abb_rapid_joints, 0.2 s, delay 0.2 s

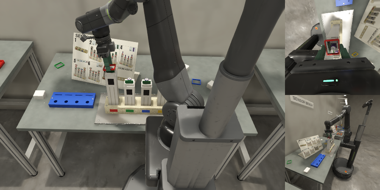R joints -54 31 88 3 72 143, 354 313 312, -15 -13 -98, 99 -2 -15, 46. Torso joints 499. Base. Camera -431 152 926, 70 0 -72, 2 -100 2
MoveAbsJ [-54.0,31.2,87.9,2.9,72.2,143.4], vmax, fine, tool0;
g_MoveTo 45.8;
Set_torso [499.2];
Set_base [0.0,0.0,0.0];

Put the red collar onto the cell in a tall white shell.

MoveAbsJ [-53.9,33.7,85.5,3.2,76.0,142.4], vmax, fine, tool0;
g_MoveTo 36.3;
Set_base [0.1,-0.2,0.0];
